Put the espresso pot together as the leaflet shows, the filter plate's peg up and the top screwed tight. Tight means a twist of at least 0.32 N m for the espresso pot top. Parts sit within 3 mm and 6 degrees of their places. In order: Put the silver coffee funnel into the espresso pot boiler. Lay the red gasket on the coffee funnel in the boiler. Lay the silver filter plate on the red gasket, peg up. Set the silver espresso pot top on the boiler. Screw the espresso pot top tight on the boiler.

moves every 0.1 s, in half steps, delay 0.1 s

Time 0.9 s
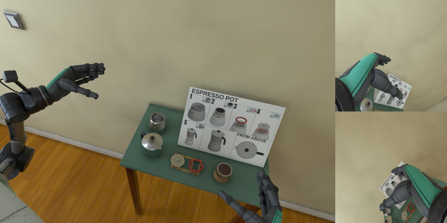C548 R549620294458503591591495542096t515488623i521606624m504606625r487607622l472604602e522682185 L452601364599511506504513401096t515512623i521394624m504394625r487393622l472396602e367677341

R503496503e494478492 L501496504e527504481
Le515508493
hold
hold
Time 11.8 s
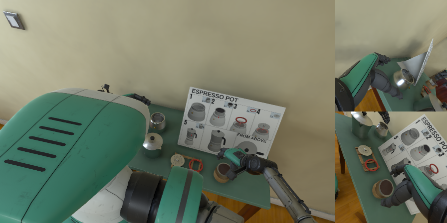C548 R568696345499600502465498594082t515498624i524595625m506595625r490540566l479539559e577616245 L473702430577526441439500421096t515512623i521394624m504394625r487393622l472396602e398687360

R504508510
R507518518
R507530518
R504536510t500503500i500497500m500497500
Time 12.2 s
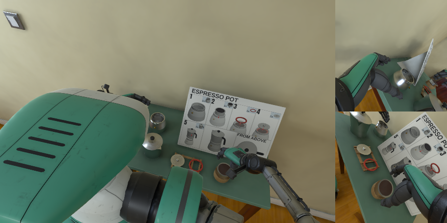C548 R569699347499600502465498594082t515498624i524595625m506595625r490540566l479539559e579617247 L473702430577526441439500421096t515512623i521394624m504394625r487393622l472396602e398688360

R501536501t500504500m500498500
R500530500500500500500t500512501i500494501m500494500r500501498l500500498
R500518500t499502500i500498500m500499500r500501500l500500501
Rt499498500r500500501l500500501
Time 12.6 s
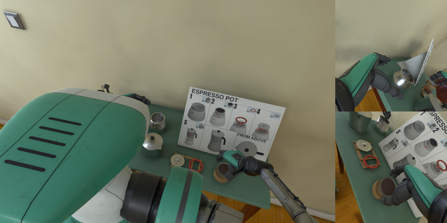C548 R569705348499600502465498594070t516506625i524591626m506591625r490540565l479539558e581619250 L473702430577526441439500421096t515512623i521394624m504394625r487393622l472396602e398688360

Rm500501500
Ri500501500
hold
R500498500t500504500i500494500m500494500
R503498500t500510500i500488500m500489500
Rt500510500m500489500
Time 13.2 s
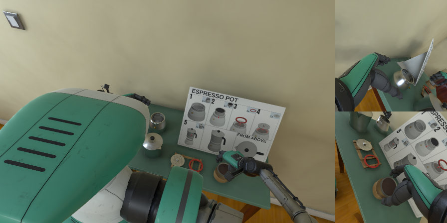C548 R569706348499600502465498594073t515503625i524590625m506591625r490540566l479539560e581620251 L473702431577526441439500421096t515512623i521394624m504394625r487393622l472396602e398688360

Rt500508500i500495500m500495500
Rt501500500i500499500m501500500
Rt501502500r500501498l500500498
Rm500499500r500500497
Rt500504500i499498500r500500497l500500497
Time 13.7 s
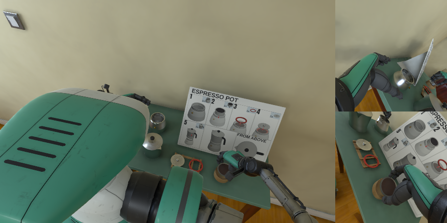C548 R570706348499600502465498594062t515507625i524583625m507584625r490540565l479539559e581620251 L473702431577526441439500421096t515512623i521394624m504394625r487393622l472396602e398688360

Rm500498500r500500497
R500496500 L501500499
R500482500 L511506494
R500464500 L525512488
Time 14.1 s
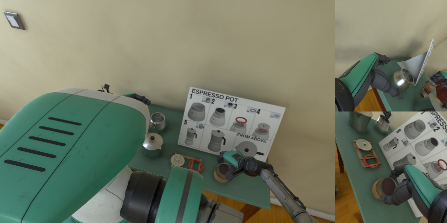C548 R570705348499600502465498594061t515507625i523583625m506584626r490540562l479539556e581620251 L473702430577526441439500421096t515512623i521394624m504394625r487393622l472396602e398688360

R497444503 L536516480
R492432509500502500500 L542516477
R472436523500504500500 L545516474
R454444539500508500500 L545516474
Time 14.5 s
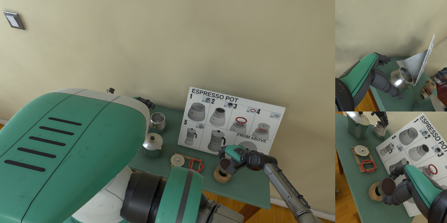C548 R569694349499600502466498594061t515507625i523583625m506583626r490540562l479539556e579617248 L480705426577526441439500421096t515512623i521394624m504394625r487393622l472396602e400690358

R436458555500510500500 L545516471
R428466564500512500500 L545516471
R423474568500512500500 L543516469
R423478568500514500500 L542514471
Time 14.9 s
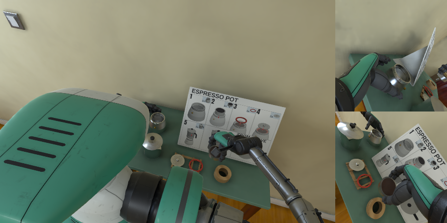C548 R556686360500600502472498596061t515507625i523583625m506583626r490540562l479539556e583621254 L489709421577526441439500421096t515512623i521394624m504394625r487393622l472396602e403693354

R423482568501514501500 L532516475
R421486568503516500500 L524514481t500498501i500502501m500503500r500503500l500502501
R421488568501516499500e505582616 L513508490t500492501i500508501m500508500r500508500l500506503
R419490569500516500500 Lt500489501i500511501m500512500r500512500l500508504
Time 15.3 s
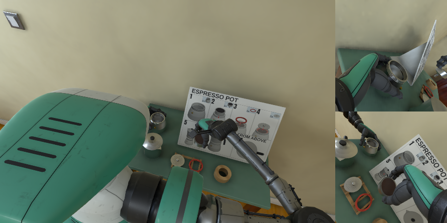C548 R541683374500600502482498598061t515507625i523583625m506583626r490540562l479539556e588637272 L496711416577526441439500421096t515511624i521396625m504396625r488395622l472397603e405695351

R421492568500516500500 L500500500t500488500i500513500m500512500r500512500
R419494567500516500500 Lt500488500i500511500m500512500r500512500l500505502
R419496567501516499500 Lt500494501i500500501m500501500r500501500l500505502
R419496567501514499500 Lt499485502i500501501m500502500r500503500
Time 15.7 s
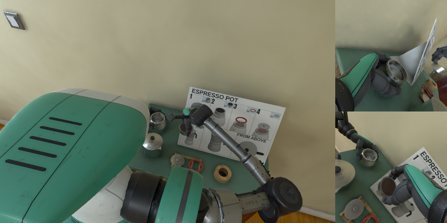C548 R525681387500600501493499600061t515507625i523583625m506583626r490540562l479539556e585650297 L496712416577526441439500421080t516503624i521410625m504406625r487405621l472405607e406695351

R419500567501514499500 Lt500474501i500507501m500504500r500504501
R421500568501514499500 Lt500472500i500510500m500507500
R421502568501514499500e431508592 Lm500508500
R422504567501512499500e429502582 Lr501505501l501502501
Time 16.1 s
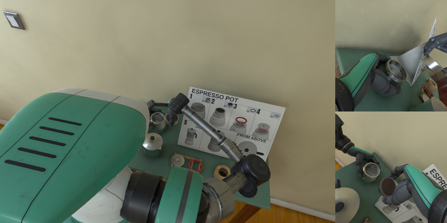C548 R509681401501600501503499600061t515507625i523583625m506583626r490540562l479539556e573657320 L496712416577526441439500421078t516500625i521410626m504405625r487403621l472407608e406695351

R428508561503508500500e432500571
R435512554501506501500e437502556
R454516539501504501500 Lt499475500
R474516525500504500500
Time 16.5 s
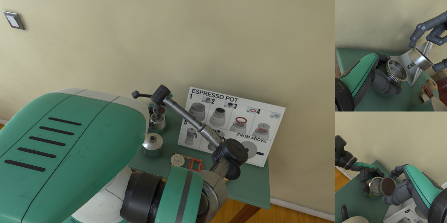C548 R495683413501600502509498600061t515507625i523583625m506583626r490540562l479539556e560657335 L496712416577526441439500421078t516500625i521410626m504405625r488403622l472407608e406695351

R490514510
hold
hold
hold
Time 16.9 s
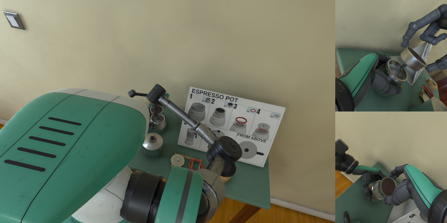C548 R493685415501600502510498599061t515507625i523583625m506583626r490540562l479539556e555658338 L496712416577526441439500421078t516500625i521410626m504405625r488403622l472407608e406695351

hold
R506506503
R509514505501500499500t499503500i501498500m499498499r500501499l500501499
R507522504
R504522501
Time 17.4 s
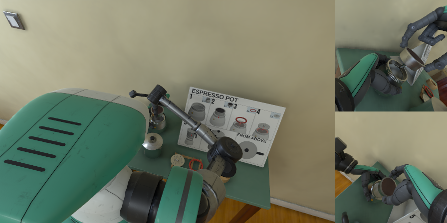C548 R494686416501600502510498599061t515507625i524583625m506583625r490541561l478540556e556658337 L496712416577526441439500421078t516500625i521410626m504405625r488403622l472407608e406695351

R503522500
R501524501 Lt498475499i499509500r501504500
R500524500
R500524500
